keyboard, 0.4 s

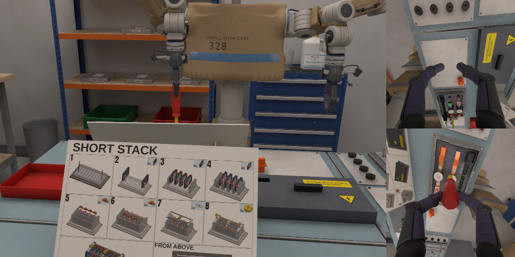R -59 279 1229, 0 100 0, -9 0 100, 23, tips 0 -20 145, 0 19 145. L 460 311 1153, 0 100 0, -13 0 -99, 24, tips 0 20 146, 0 -20 146. Base. Camera 537, 0 32 95, 100 -1 0

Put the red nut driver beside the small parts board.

R> a109 w2 e28 x15 L> a1
